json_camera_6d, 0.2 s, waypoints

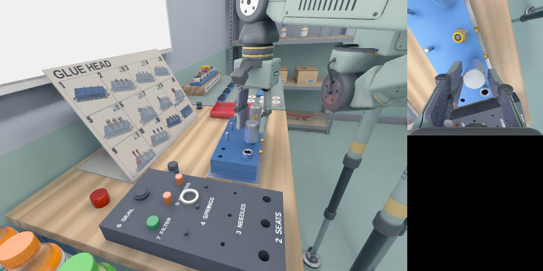R 121 -32 473, 6 88 48, 77 27 -58, 41. Base. Camera 277, -6 -87 -48
{"arm": {"position": [0.121, -0.032, 0.473], "rotation": [0.633, -0.403, 0.660, 0.772, 0.267, -0.577], "gripper": 0.041}, "base": [0.000, 0.000, 0.000]}

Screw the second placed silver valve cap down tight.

{"arm": {"position": [0.121, -0.032, 0.473], "rotation": [0.174, -0.483, 0.858, 0.983, 0.034, -0.180], "gripper": 0.041}, "base": [0.000, 0.000, 0.000]}
